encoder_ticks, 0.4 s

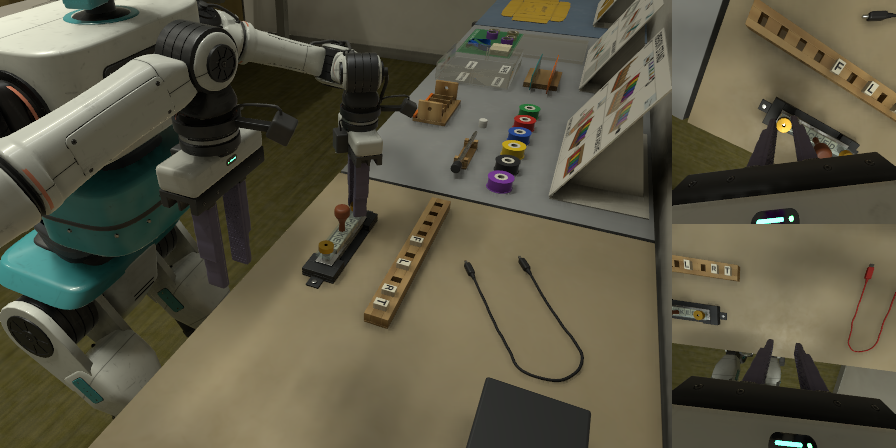R joints 100 50 -77 122 -74 103 79, 355 -189 188, 0 0 -100, -7 -100 0, 39. L joints 60 45 -58 118 76 -108 -81, 392 197 50, -1 0 -100, 56 -83 -1, 26. Torso joints 256. Base. Camera 664 -628 613, -29 77 -57, 93 36 0
3182,2615,1170,3438,1210,3222,2950,39,2727,2561,1385,3393,2909,821,1131,26,256,0,0,2048

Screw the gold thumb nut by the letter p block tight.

3182,2615,1170,3438,1210,3222,2950,39,2728,2560,1386,3391,2910,820,1130,41,256,0,0,2048
